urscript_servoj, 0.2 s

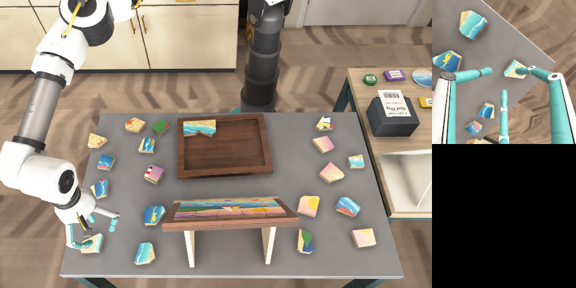R joints 24 84 -48 44 -76 70 -109, 331 -801 878, 0 1 -100, -45 -89 -1, 56, tips 0 -35 199, 29 17 200, -30 17 200. Torso joints 451. Base. Camera 767 -687 1734, -48 29 -83, 53 85 -2
servoj([0.4270, 1.4649, -0.8374, 0.7619, -1.3310, 1.2162, -1.8963])
rq_move(173)
set_thumb([0.000, -0.035, 0.199])
set_index([0.029, 0.017, 0.200])
set_middle([-0.030, 0.017, 0.200])
set_torso([0.451])
set_base([0.000, 0.000, 0.0000])

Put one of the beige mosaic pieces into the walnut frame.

servoj([0.5679, 1.3389, -0.8210, 0.5344, -1.4629, 1.2708, -2.1407])
rq_move(174)
set_middle([-0.030, 0.017, 0.199])
set_base([0.000, 0.000, 0.0002])
